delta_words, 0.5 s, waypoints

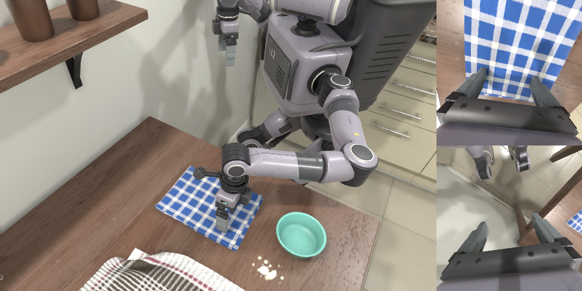R 36 508 950, 0 100 0, 22 0 -97, 94. L 47 711 466, 0 100 0, 46 0 89, 94. Camera 1486, 1 70 71, 100 -2 0

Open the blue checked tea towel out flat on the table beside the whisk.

R near 1 tipaway 0 L right 11 down 6 near 13 cw 4 tipright 1 open 1
